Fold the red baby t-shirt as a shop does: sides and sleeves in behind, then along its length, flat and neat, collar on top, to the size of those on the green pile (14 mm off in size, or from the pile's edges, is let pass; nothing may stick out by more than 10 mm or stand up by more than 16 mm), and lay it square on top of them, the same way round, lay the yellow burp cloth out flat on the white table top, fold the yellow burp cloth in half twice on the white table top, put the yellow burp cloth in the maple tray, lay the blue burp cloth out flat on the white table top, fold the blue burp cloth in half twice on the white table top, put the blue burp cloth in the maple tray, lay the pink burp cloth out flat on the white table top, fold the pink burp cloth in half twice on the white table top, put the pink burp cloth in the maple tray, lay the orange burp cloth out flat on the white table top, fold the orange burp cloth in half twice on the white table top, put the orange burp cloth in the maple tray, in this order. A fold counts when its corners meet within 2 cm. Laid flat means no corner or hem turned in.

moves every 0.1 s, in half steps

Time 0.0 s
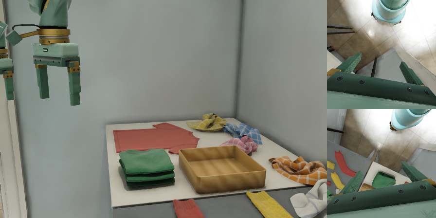C513 R439535419500600500420500561110e411447361 L363549497500600500420500561110e299493531

R498500499500500500497 L500500500500500500497
R496502502500504500500 L500500494500502500500
R493506505500512500496 L498504487500506500496
R491510508500516500500 L497506482500510500500
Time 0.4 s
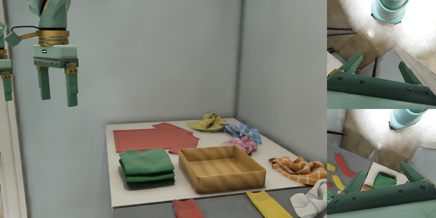C513 R438536420500600500424500565103e412446362 L362550495500600500422500563103e299493531

R488512508500518500496 L500506479500512500496
R488514508500522500500 L499506476500514500500
R487516510500524500494 L498506472500514500494
R484518510500526500500 L498508472500514500500
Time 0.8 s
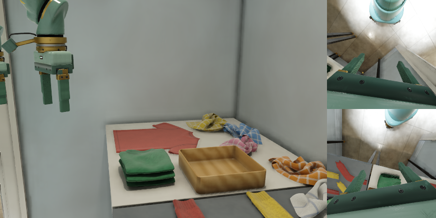C513 R436539421500600499435501576093e412445366 L362551491500600500428500570093e301494529

R484516510501526498494 L499508470500516500495
R484518513501528498500 L499510467500518500500
R484518513502530501494 L499510467500518500493
R484520513502530501500 L498510465500518500500
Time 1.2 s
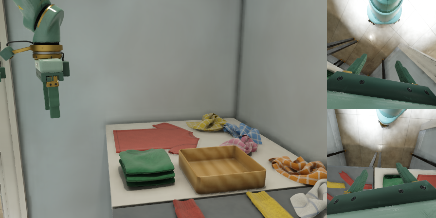C513 R432544425500600500456500590081e413443372 L362554483500600500440500580081e304497527

R484520513500530500494e505496528 L498508465500518500494
R481520513500532500500e506498526 L497508466498518499500
R481520513500534500494e508502525 L497510463498520499494
R481520513500532500500e510506519 L498510462500520500500
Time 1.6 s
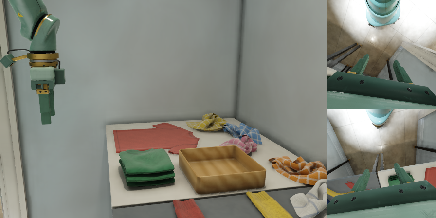C513 R428549428500600499480501598069e414442378 L362556475500600500452500588069e307499524

R481522513501532498494e511512515 L497512461500520500494
R483522514503534500500e511514515 L495512462500518500500
R481522513502532501494e513516516 L496510465500518500494
R481520513500530500500e514516514 L497508466500518500500
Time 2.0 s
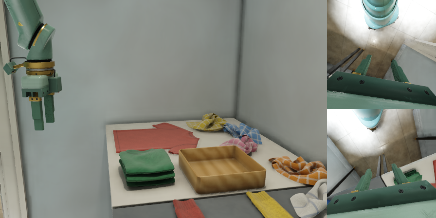C513 R424554431500600499504501600057e417445382 L361558467500600500466500594057e311502520

R483520514500530500495e514518514 L498510465500518500495
R483520514500530500500e512518513 L500510466500518500500
R484518513501530498495e512518510 L499510467500516500495
R484516513501528498500e508512515 L497510469500516500500
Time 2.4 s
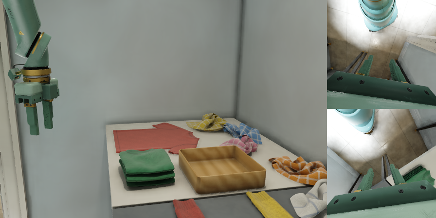C513 R421558434501600499528500596047e420449385 L361561459500600500478500598047e315504515

R484516510502526501496e506510521 L498510472498516499496
R487516510502524501500e506510518 L498508475498514499500
R488514511500522500497e504506519 L498506477500512500497
R488512508500518500500e503506521 L498506477500512500500
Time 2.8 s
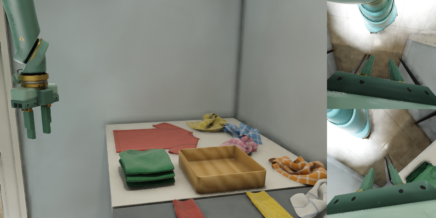C513 R418562436500600500543500590040e421451390 L361563454500600500488500599040e317507512

R489510507500516500500e504506514 L498504480500510500500
R492506504500512500500e503506505 L498502487500506500500
R496502502
hold
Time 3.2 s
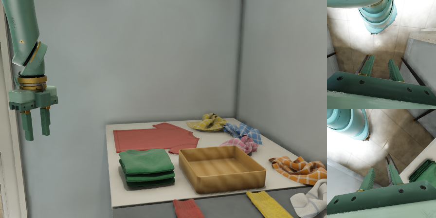C513 R417563437500600499550501586040e422452393 L360563452500600500493500600040e318508510

hold
hold
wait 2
R503498497501502498500
R512494489500504497500
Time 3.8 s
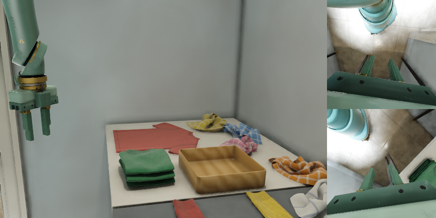C513 R417563437501600500551500586040e422451392 L360563452500600500493500600040e318508510

R521488481501506496500e498498472
R530484473500510494500e498496456
R538480464498514493500e496498449
R542480457499516492500e492500441
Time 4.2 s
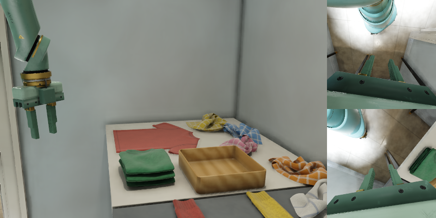C513 R425559430505600499558498581040e421451383 L360563452500600500493500600040e318508510

R540480450498520493500e490504434
R535484446500522494500e488512427
R531488445500520497500e486522423
R522496446500520500500e486534423
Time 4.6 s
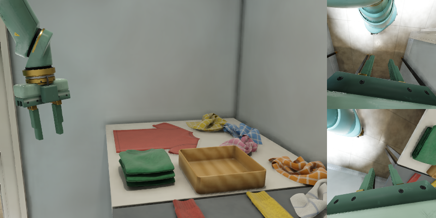C513 R432556420507600499569496572040e418454366 L360563452500600500493500600040e318508510

R510504451499518502500e490546426
R498512462500516503500e492558433
R489520475502512507500e494568442
R481526489502506510500e498576459
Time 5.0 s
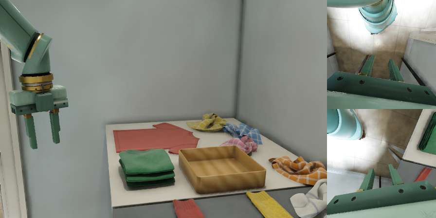C513 R431560411503600500578498563040e416466351 L360563451500600500493500600040e318508510

R475528505502500510500e502580473
R470526520502494510500e506582484
R467524533501490508500e511584499
R467520543500486506500
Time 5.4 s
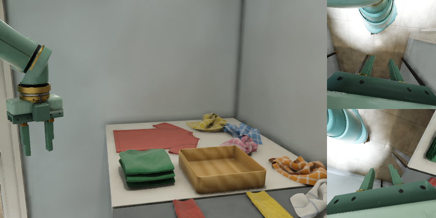C513 R425566417496600502574502567040e417484348 L360563451500600500493500600040e318508510

R470516548502482504500
R473510551502480501500e518554534
R477504549501480498500e517544538
R481498547500480497500e519530542
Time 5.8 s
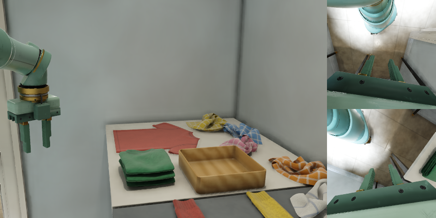C513 R419568427495600501563502578040e421496355 L360563451500600500493500600040e318508510

R482496543498482496500e518524541
R489492541500482494500e515520539
R491494529500484494500e511512533
R493494520500490494500
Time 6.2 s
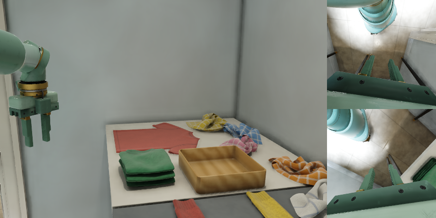C513 R417566435499600500552501585040e424501363 L360563452500600500493500600040e318508510

R496494515500494497500
R498496509
R500498503500498500500
R500500500
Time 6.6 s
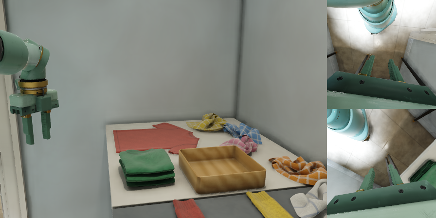C513 R417566437500600500550501586040e425502365 L360563452500600500493500600040e318508510

hold
hold
hold
B502499500
B504498501
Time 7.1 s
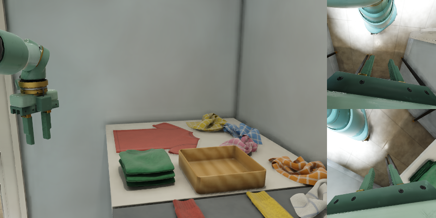C513 R417566437500600500550500586040e426502366 L361563452500600500493500600040e318508510

B505497501
B507496501
B510495502
B512493502
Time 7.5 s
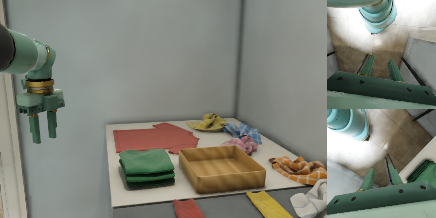C513 R420566439500600500550500587040e429502368 L364563453500600500492500600040e321508512

B513492502
L501500498 B515491503
B518490503
B519490504
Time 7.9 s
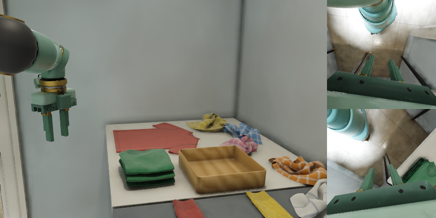C513 R429566444500600500549500587040e437502372 L372563457500600500491500600040e328508515

B520489504
B522488504
B524487504
R500500500 B525486504
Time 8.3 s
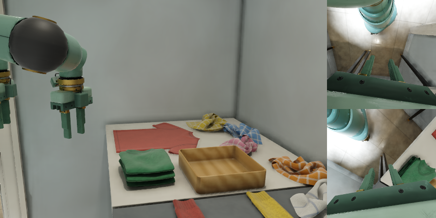C513 R439566450500600500548500588040e447502378 L382563463500600500490500600040e336508520

B526485505
B527485505
B529484505
B529484506
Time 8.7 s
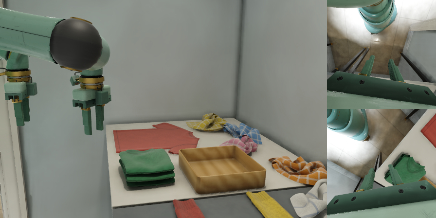C513 R451566458500600500547500588040e461502386 L394563470500600500489500599040e348508526

B530483506
B530483505
B531483505
B532482506
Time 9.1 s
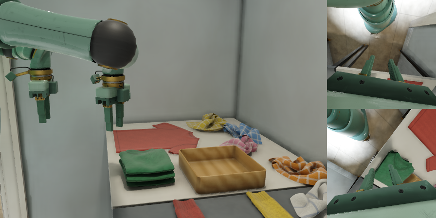C513 R465566467500600500545500589040e475502395 L408563478500600500487500599040e360508533

B531482506
B531483506
B532483506
B531483506
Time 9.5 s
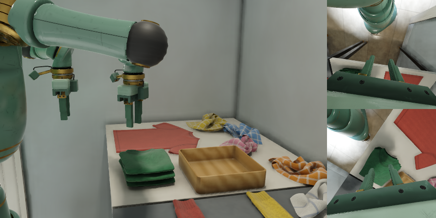C513 R479566477500600500543500590040e491502405 L421563487500600500485500599040e372508541

B531483505
B531483505
B530483506
B529483506
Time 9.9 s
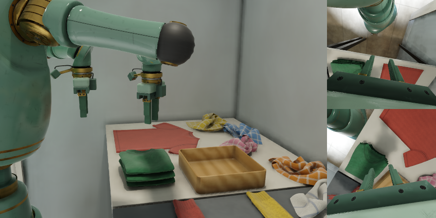C513 R492566486500600500542501591040e505502415 L434563495500600500483500599040e385508548

B528484505
B527485505
B526486505
B525486504
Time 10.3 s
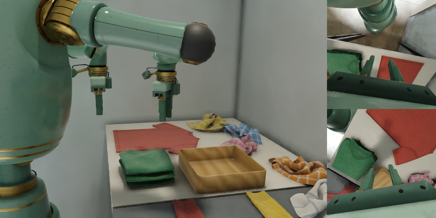C513 R503566494500600500541501591040e518502423 L445563503500600500482500598040e395508555

B524487504
B523487504
B520488504
B519490504
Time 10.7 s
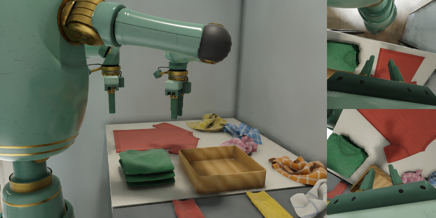C513 R513566501499600500539501592040e528502431 L455563509500600500481500598040e404508561

B517491503
B515491502
B514492502
B512493502
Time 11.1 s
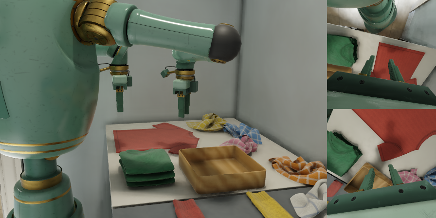C513 R519566506499600500539501592040e536502436 L461563513500600500480500598040e410508565

B510494502
B508496502
B506497501
B504498501
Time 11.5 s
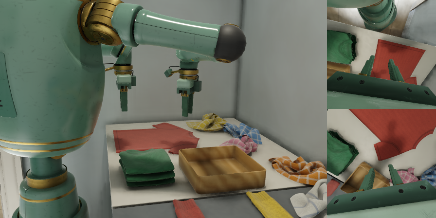C513 R522566509500600500538501592040e539502439 L464563516500600500479500598040e414508568

hold
hold
hold
R498502499 L498502499e503488503
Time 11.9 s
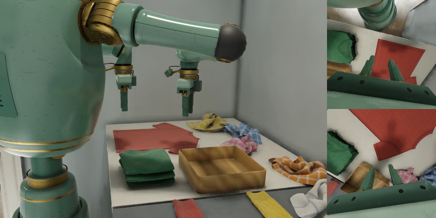C513 R522566509500600500538500592040e540502439 L464563516500600500479500598040e414508568

R500516500e502518501 L500516500e514454509
R500532500e502536501 L500532500e522442508
R500540500e503544503 L500540500499500502500e520462504
R500538500e504542501 L502540501e513502506
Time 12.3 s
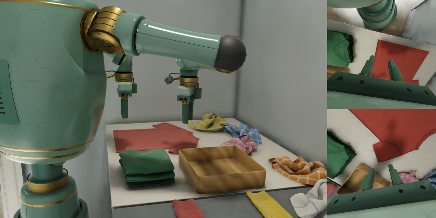C513 R522574509499600500538501592040e540508439 L464571516499600500479500598040e418499569

R498528499e503532500 L499532502497500500500e506524508
Re500516500 L499514502
hold
R498498499
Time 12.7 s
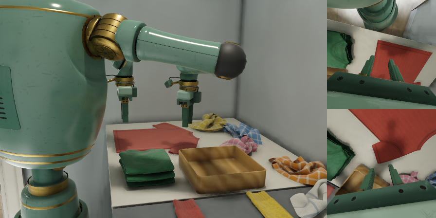C513 R522576509500600500538500592040e540512439 L464574516499600499479501598040e418502570

L498502499
hold
R500502500
R498510499 L497504497
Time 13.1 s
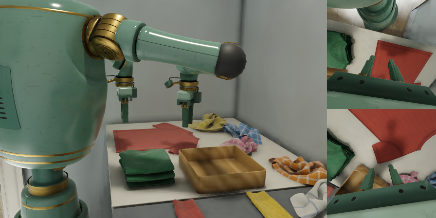C513 R522576509500600500538500592040e540512439 L464574516499600499479501598040e418502570

R496516499 L497510497
R497512500
L499502502
hold
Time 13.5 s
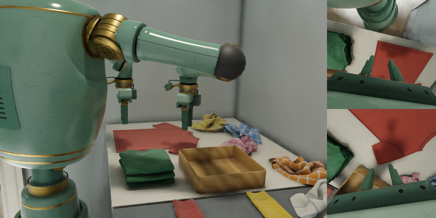C513 R522579509500600500538501592040e540513440 L464576516499600498479501598040e418503570

hold
R497508500 L501510498
R493520502 L501520498
R493526502500498500500 L498530499
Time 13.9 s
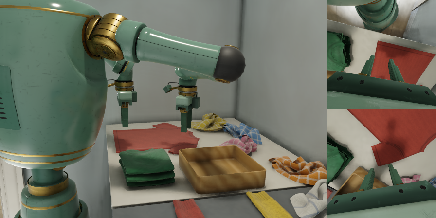C513 R521582509499600500538501592040e540515440 L464579516499600499479501598040e419504570

R493530502 L496536499501498498500
R493532502 L498538499
R496532502501498498494 L498538499501498498494
R496534502 L497540497
